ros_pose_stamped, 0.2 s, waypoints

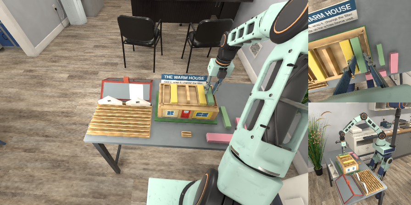R 566 -121 152, 0 0 -100, 1 -100 0, 28. Base. Camera -4 141 729, 63 5 -78, 7 -100 0
pose: {position: {x: 0.5658, y: -0.1210, z: 0.1520}, orientation: {x: -1.000, y: -0.006, z: 0.000, w: 0.001}}
gripper: {position: 0.0275}
base: {forward: 0.0000, left: 0.0000, turn_left: 0.000}

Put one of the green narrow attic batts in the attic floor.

pose: {position: {x: 0.5667, y: -0.1208, z: 0.1501}, orientation: {x: -1.000, y: -0.007, z: 0.000, w: 0.001}}
gripper: {position: 0.0216}
base: {forward: -0.0001, left: 0.0001, turn_left: 0.000}
